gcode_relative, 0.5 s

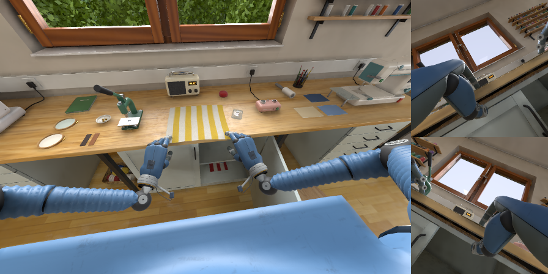R 621 -227 797, 85 23 -48, 46 12 88, 42, tips 26 29 198, 27 124 200, 11 70 120, -18 65 107. L 634 124 797, 85 -23 -48, -46 12 -88, 43, tips 26 -28 198, 26 -124 200, 11 -70 119, -18 -65 106. Head -8 46. Camera 98 -12 1414, 68 -10 -72, -14 -99 0

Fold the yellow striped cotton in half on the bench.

T1 G91 G1 X-8.0 Y-3.8 Z10.4 A0.0 B0.0 C0.0 S40.6
T1 M100 (index) 0.2 -2.0 -0.8
T2 G91 G1 X-18.4 Y-4.5 Z8.9 A0.0 B0.0 C0.0 S40.8
T2 M100 (index) 1.0 2.4 -0.5
